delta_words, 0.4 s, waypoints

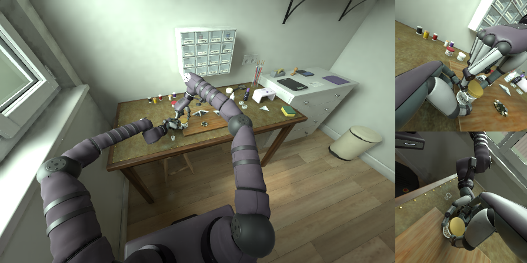R -92 558 651, 0 100 0, -87 0 -50, 26, tips 15 11 140, 16 66 140, 7 37 66, -9 37 57, -23 36 52. L -96 598 657, 84 42 35, 39 0 -92, 23, tips 14 -11 140, 14 -61 141, 7 -38 65, -10 -37 57, -23 -36 51. Camera 628, 0 71 70, 100 0 0

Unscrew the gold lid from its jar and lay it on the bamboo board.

R right 9 up 6 near 1 cw 1 close 15t501514499i501486496m500499501r500500500l500499501 L down 1 tipaway 0 close 15t501493500i501507498m500500500r500500500l500501501
